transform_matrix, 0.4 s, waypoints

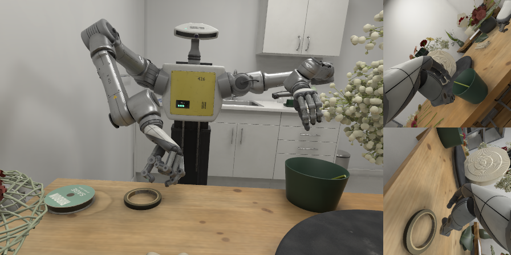R 774 -70 59, 52 -20 -83, 37 93 0, 16, tips 16 28 122, 17 74 124, 7 47 80, -11 43 71. L 572 376 194, 54 10 -83, -82 26 -50, 39, tips 14 -23 134, 25 -79 135, 6 -78 135, -11 -79 131. Camera 1363 9 345, -97 0 -23, -1 100 5
right matrix: -0.773 0.366 0.519 0.774 0.303 0.931 -0.205 -0.070 -0.557 -0.001 -0.830 0.059; gripper: 0.016; thumb: 0.016 0.028 0.122; index: 0.017 0.074 0.124; middle: 0.007 0.047 0.080; ring: -0.011 0.043 0.071
left matrix: -0.168 -0.824 0.541 0.572 -0.959 0.263 0.102 0.376 -0.227 -0.502 -0.835 0.194; gripper: 0.039; thumb: 0.014 -0.023 0.134; index: 0.025 -0.079 0.135; middle: 0.006 -0.078 0.135; ring: -0.011 -0.079 0.131

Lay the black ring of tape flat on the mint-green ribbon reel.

right matrix: -0.775 0.359 0.520 0.775 0.299 0.933 -0.199 -0.073 -0.557 0.002 -0.830 0.055; ring: -0.011 0.044 0.070
left matrix: -0.168 -0.824 0.542 0.572 -0.961 0.259 0.096 0.377 -0.219 -0.504 -0.835 0.193; gripper: 0.040; thumb: 0.014 -0.022 0.134; middle: 0.006 -0.077 0.135; ring: -0.011 -0.080 0.131
